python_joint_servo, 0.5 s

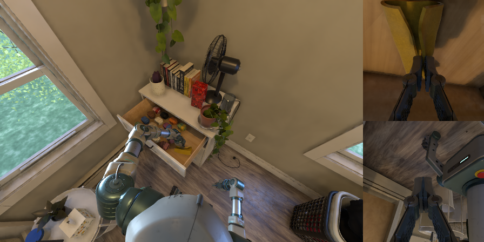R joints -1 3 -8 81 30 -80 59, 334 -112 581, -6 45 -89, -85 -50 -19, 0. L joints 62 30 -115 58 -78 31 -62, 507 222 605, 10 -25 -96, 99 9 8, 3. Torso joints 386. Base. Head 25 55. Camera 67 31 1679, 52 24 -82, 42 -91 0
right.servo_j([-0.010, 0.057, -0.138, 1.416, 0.528, -1.396, 1.038])
right.gripper.move(0.000)
left.servo_j([1.080, 0.521, -2.001, 1.010, -1.362, 0.546, -1.089])
left.gripper.move(0.003)
torso.move(0.386)
base.move(0.000, 0.000, 0.000)
head.move(0.435, 0.960)

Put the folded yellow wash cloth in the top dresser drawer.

right.servo_j([-0.009, 0.057, -0.138, 1.410, 0.528, -1.393, 1.036])
left.servo_j([1.106, 0.583, -2.144, 1.198, -1.579, 0.331, -0.943])
left.gripper.move(0.000)
torso.move(0.387)
